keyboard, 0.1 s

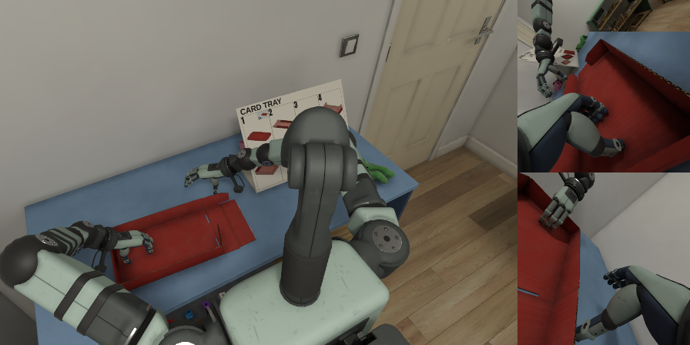R -191 849 773, -38 93 2, -92 -38 4, 81, tips 13 -10 103, 18 89 104, 3 90 105, -11 91 102. L -354 897 545, 1 100 1, -82 2 -57, 48, tips 12 -9 104, 18 -70 105, 3 -69 105, -11 -70 102. Base. Camera 911, 0 71 71, 100 0 0

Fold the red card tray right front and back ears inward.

R> d6 f1 s10 L> x15
